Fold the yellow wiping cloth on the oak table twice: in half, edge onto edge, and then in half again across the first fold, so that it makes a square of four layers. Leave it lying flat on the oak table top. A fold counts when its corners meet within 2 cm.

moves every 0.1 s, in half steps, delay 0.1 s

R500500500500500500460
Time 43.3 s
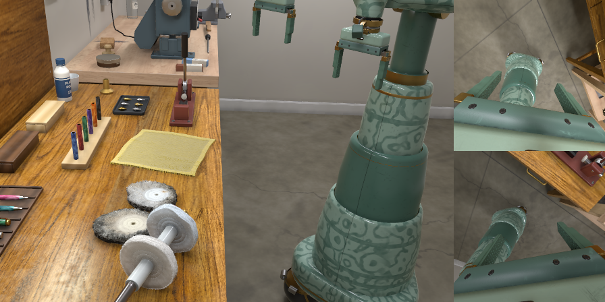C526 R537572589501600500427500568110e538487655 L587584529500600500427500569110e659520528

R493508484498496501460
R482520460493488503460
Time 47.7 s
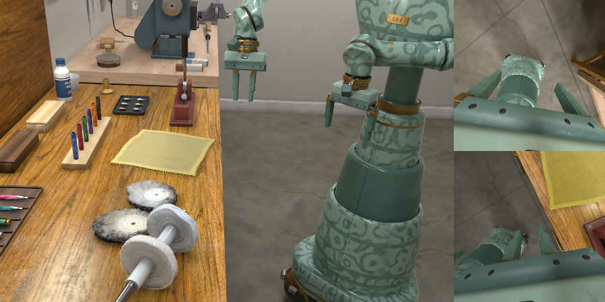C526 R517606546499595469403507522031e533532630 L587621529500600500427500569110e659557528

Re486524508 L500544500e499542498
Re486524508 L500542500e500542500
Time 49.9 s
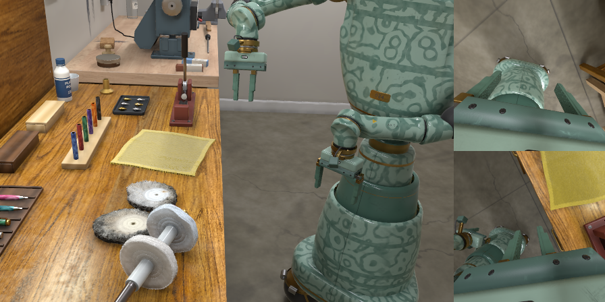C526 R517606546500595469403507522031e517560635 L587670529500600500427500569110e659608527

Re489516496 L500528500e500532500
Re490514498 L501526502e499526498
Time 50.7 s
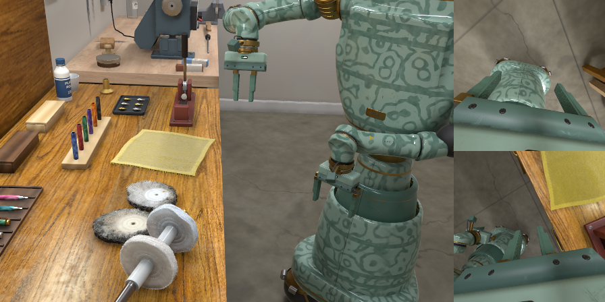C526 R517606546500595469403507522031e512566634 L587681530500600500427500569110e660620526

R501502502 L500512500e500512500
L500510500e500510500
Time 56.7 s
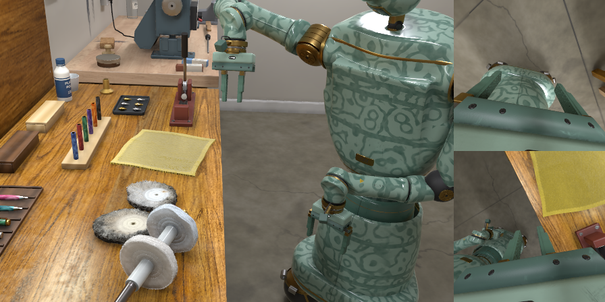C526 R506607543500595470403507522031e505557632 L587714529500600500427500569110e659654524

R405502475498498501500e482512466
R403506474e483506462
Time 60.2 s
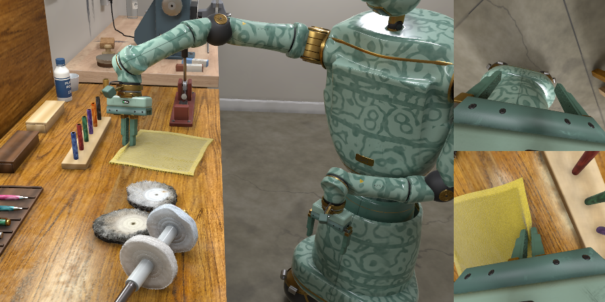C526 R441634525500595469402507520008e496566586 L587714529500600500427500569110e659654524

hold
R504502500500500500500
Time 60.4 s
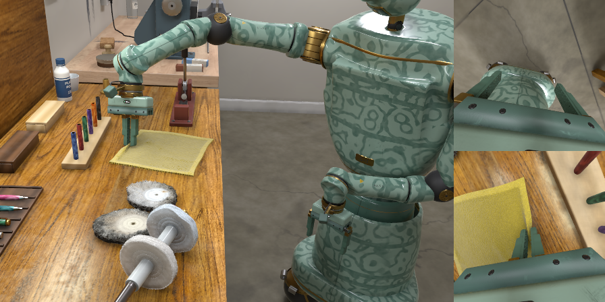C526 R442634525501595469402507520008e496566586 L587714529500600500427500569110e659654524

R501500502
R503496501
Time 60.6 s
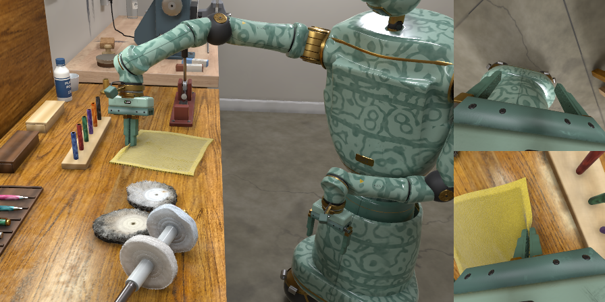C526 R442634524500595469402507520004e496566587 L587714529500600500427500569110e659654524

R511480500503500503500e499490512
R519464498507500506500e500482520
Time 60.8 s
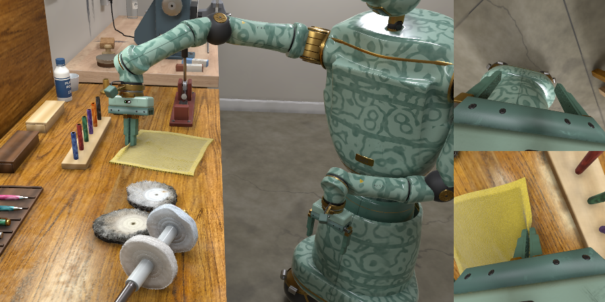C526 R442634524500595469402507520004e496565587 L587714529500600500427500569110e659654524

R532446494510502508500e502472523
R546440490513502509500e504466523
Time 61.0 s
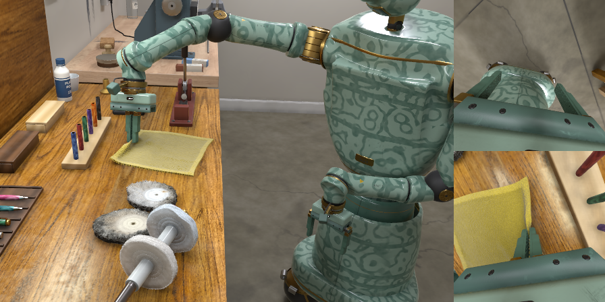C526 R444630524498596471402504520004e496563589 L587714529500600500427500569110e659654524

R560442486513500509500e505468522
R569452486515500509500e507472515
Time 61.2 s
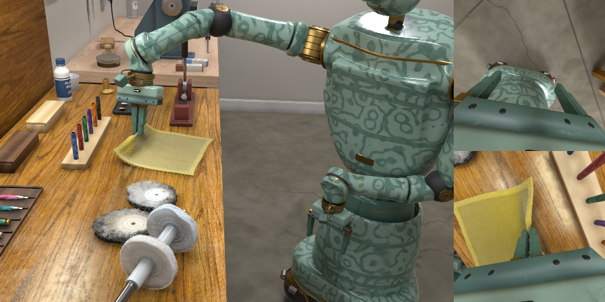C526 R449624523494597476402499521004e497560592 L587714529500600500427500569110e659654524

R575464486516502510500
R580480483514502511500
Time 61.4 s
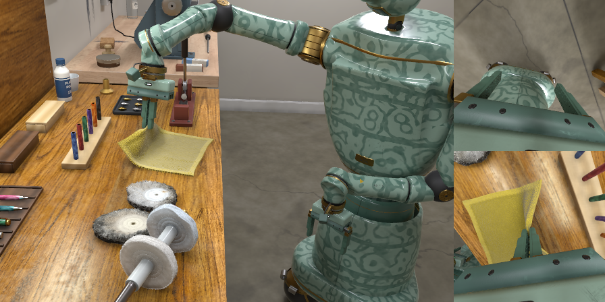C526 R456618521491598481402495521004e497556594 L587714529500600500427500569110e659654524

R581498481513500509500e504484489
R580512483515500509500e505490478
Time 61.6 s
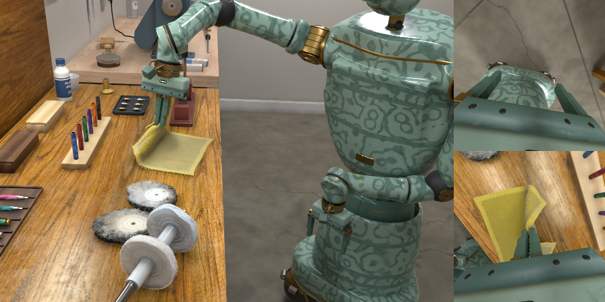C526 R465616520486598487403489521004e498552594 L587714529500600500427500569110e659654524

R574528484515502509500
R570538484513502509500
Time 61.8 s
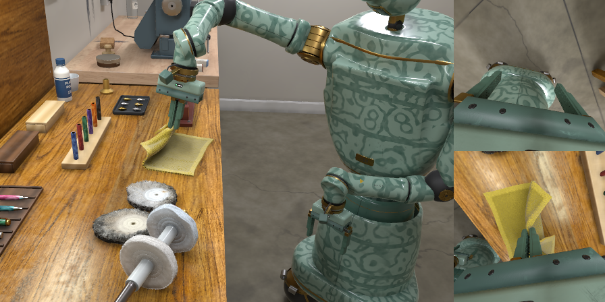C526 R473617518482598492403484520004e499551592 L587714529500600500427500569110e659654524

R560548486513500509500
R547552492513500509500e503514454
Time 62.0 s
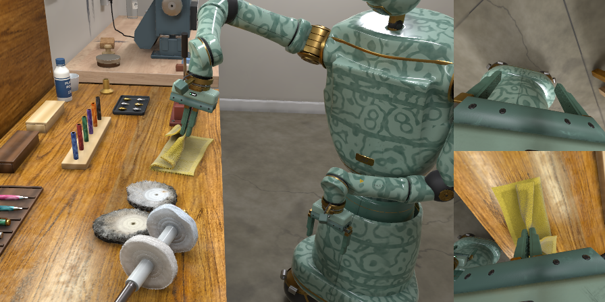C526 R481622516479598497404480520004e500550587 L587714529500600500427500569110e659654524

R531546495510502507500e499522470
R518532496506502504500e498522477
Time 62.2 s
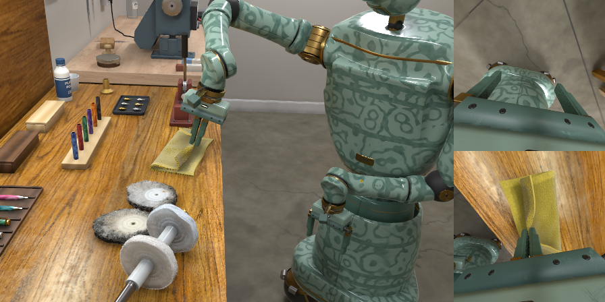C526 R486627515475597503405475519004e500551582 L587714529500600500427500569110e659654524

R508514499503500503500e500510489
R502506499e501502493
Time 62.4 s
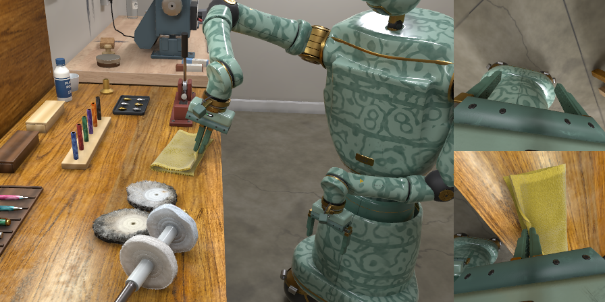C526 R489631514474596505406473519004e500554580 L587714529500600500427500569110e659654524

hold
R501498502
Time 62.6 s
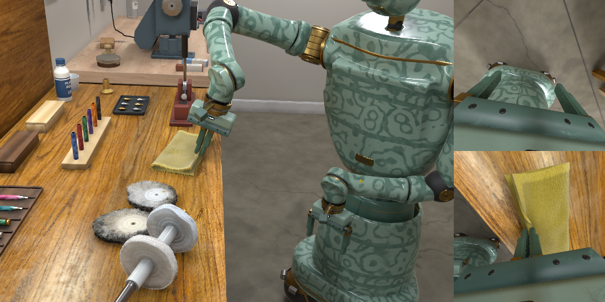C526 R489632514473596506406472519004e500554579 L587714529500600500427500569110e659654524

hold
hold
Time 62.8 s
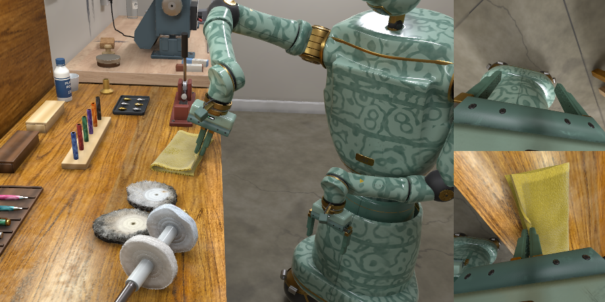C526 R489632514473596506406472519004e500554579 L587714529500600500427500569110e659654524

hold
hold
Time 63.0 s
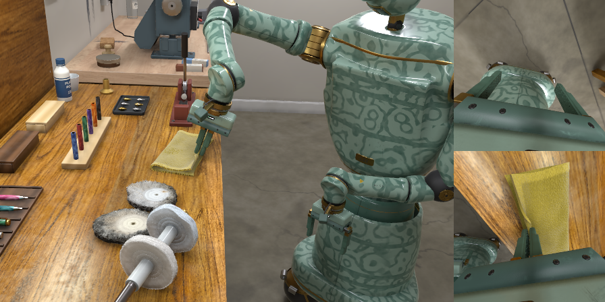C526 R489632514473596506406472519004e500554579 L587714529500600500427500569110e659654524

hold
R506498499500500500511
R514496498500500500527
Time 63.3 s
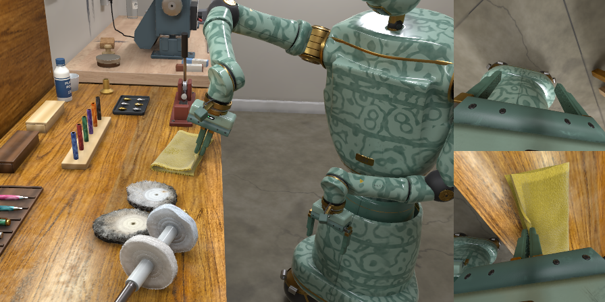C526 R489632514473596506406472519004e500554579 L587714529500600500427500569110e659654524

R516496497
R514494498498502501513
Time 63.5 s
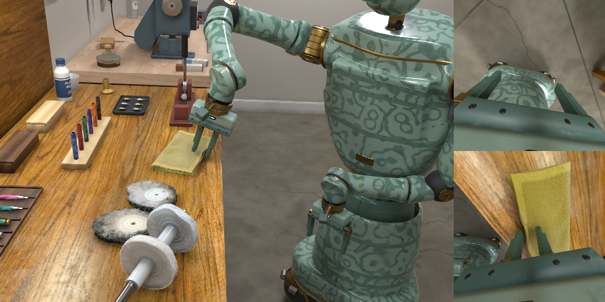C526 R490632514473596506406473519031e500553579 L587714529500600500427500569110e659654524

R511482500495516498500
R505472502493530494500
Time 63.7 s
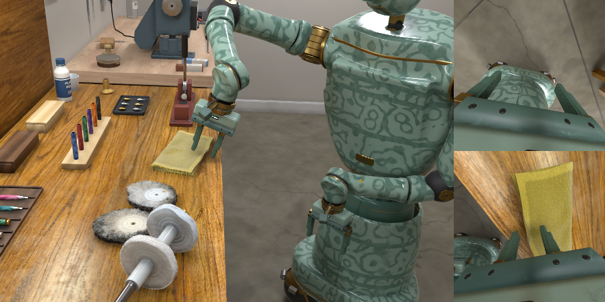C526 R492631513473596505406472520044e501553578 L587714529500600500427500569110e659654524

R501472508492534493500
R498476514490536493500
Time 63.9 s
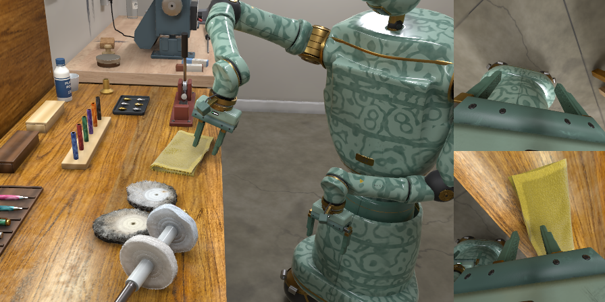C526 R492628514475597506408475531044e501551579 L587714529500600500427500569110e659654524

R497480521490536493500
R496484526490536493500e494498531
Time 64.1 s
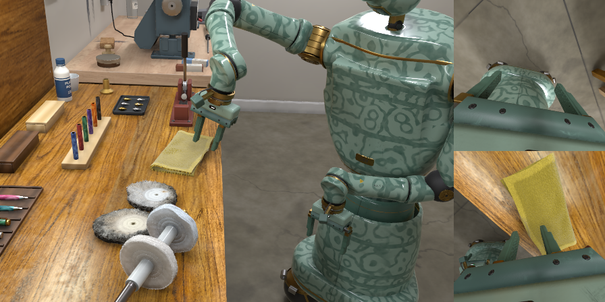C526 R492626515479598505413478544044e501549581 L587714529500600500427500569110e659654524

R494488529491536495500e490510535
R493490532493536494500
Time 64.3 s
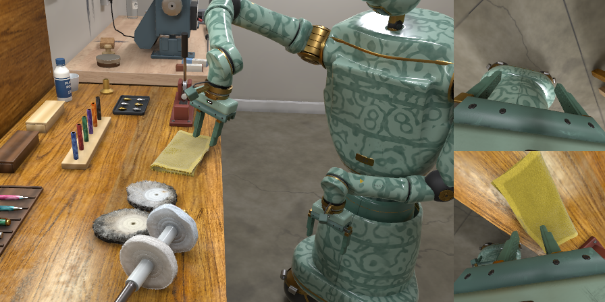C526 R491624518482598504419482556044e501549585 L587714529500600500427500569110e659654524

R492492536492536493500
R491494537490536493500e492512550
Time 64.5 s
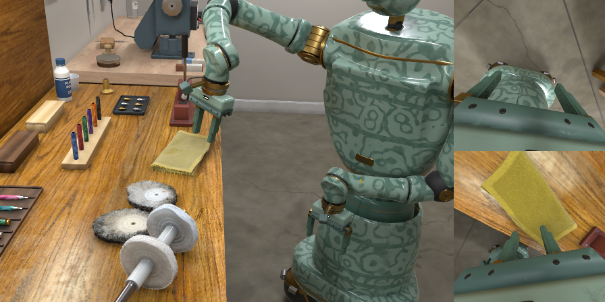C526 R491623521484599504428486568044e500550589 L587714529500600500427500569110e659654524

R489498538490536493500e491520552
R490502540490536493500e495514553
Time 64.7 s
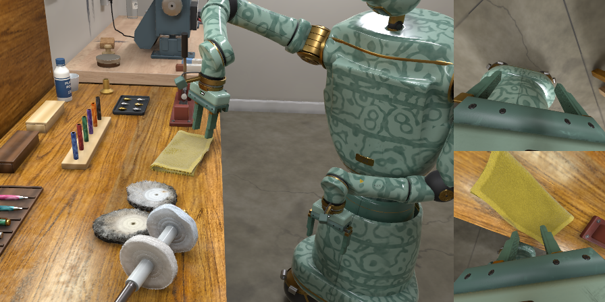C526 R490622525487599502438490578044e499551595 L587714529500600500427500569110e659654524

R491504539491536495500e497514547
R491506539493536494500e499514547
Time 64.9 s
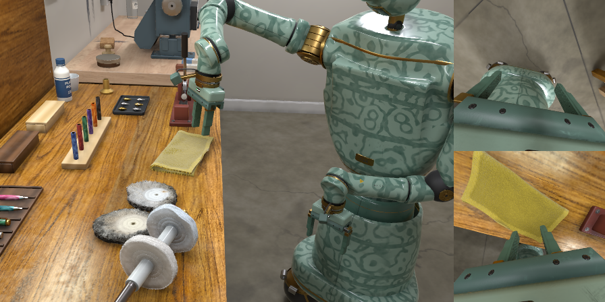C526 R488623530490600500449495586044e498552601 L587714529500600500427500569110e659654524

R490510535492536493500e497524547
R491512533490536493500e499528547
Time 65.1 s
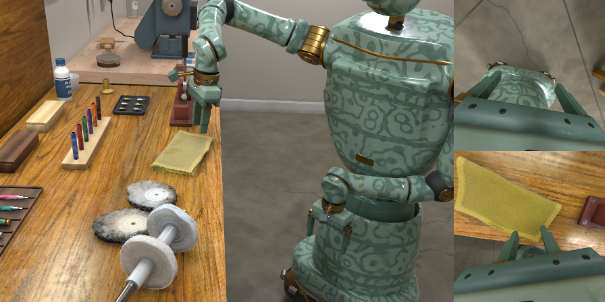C526 R487623534492600498462498592044e498554606 L587714529500600500427500569110e659654524

R492516530491536495500
R494518525491534495500
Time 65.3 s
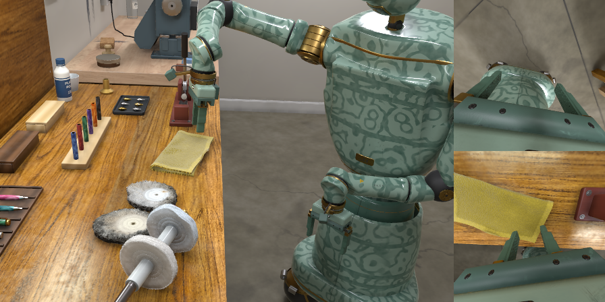C526 R486625538494600495475503597044e498557611 L587714529500600500427500569110e659654524

R495518518490534493500
R498522514490536493500
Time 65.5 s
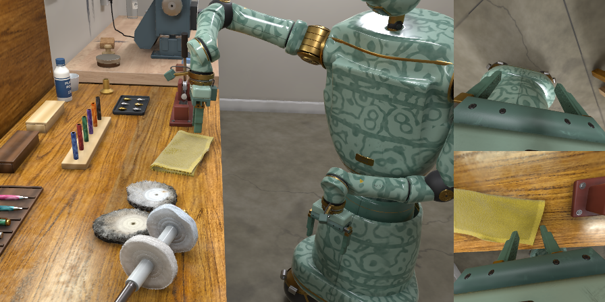C526 R485627540495600493488507599044e499559615 L587714529500600500427500569110e659654524

R500528509491536495500e501526517
R500530504493534494500e499526512
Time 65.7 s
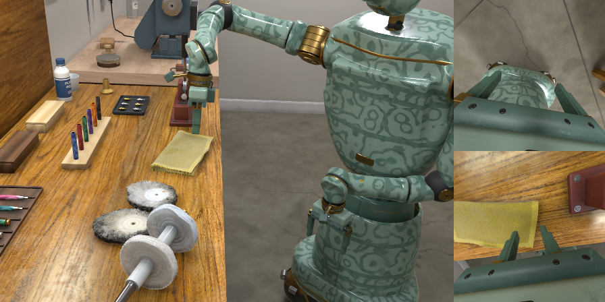C526 R485629542496599490502510599044e499561618 L587714529500600500427500569110e659654524

R500526500494520496500e500516509
R500522500497506499500e499512503
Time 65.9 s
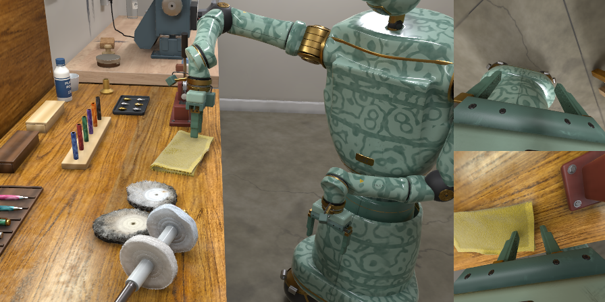C526 R485633542497599487516513598044e499564619 L587714529500600500427500569110e659654524

hold
hold
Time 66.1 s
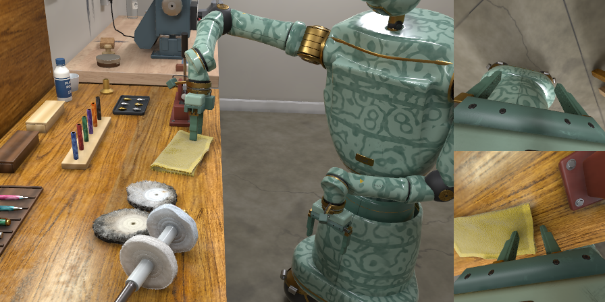C526 R485634542497599486519514597044e499565620 L587714529500600500427500569110e659654524

hold
hold
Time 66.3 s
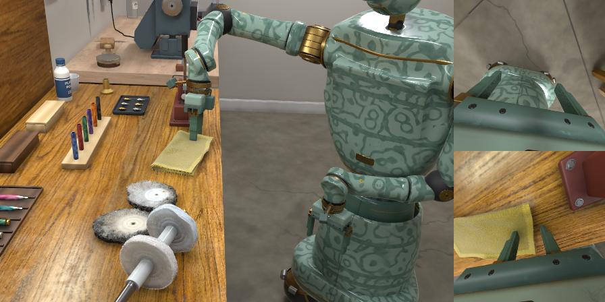C526 R485634542497599487519514597044e499565620 L587714530500600500427500569110e659654524

R500506496500500500493
R500502489500500500482
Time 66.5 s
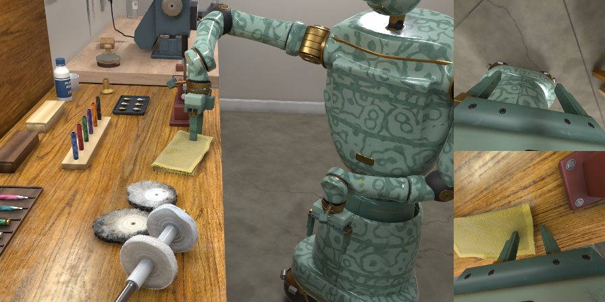C526 R485634542497599487519513597043e499565619 L587714530500600500427500569110e659654524

R497500484
R499498487498500501490
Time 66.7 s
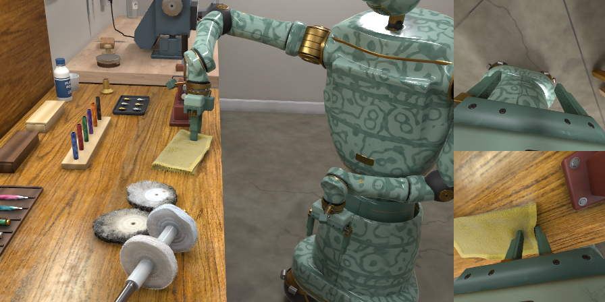C526 R484634541497599487519513597025e498565618 L587714529500600500427500569110e659654524

R499498487498498501490
R499498487500498500492
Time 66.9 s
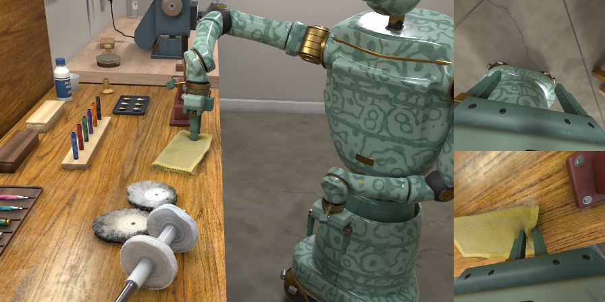C526 R484634540497599486519514597015e498564617 L587714529500600500427500569110e659654524

R499500492500500500492
R501500497
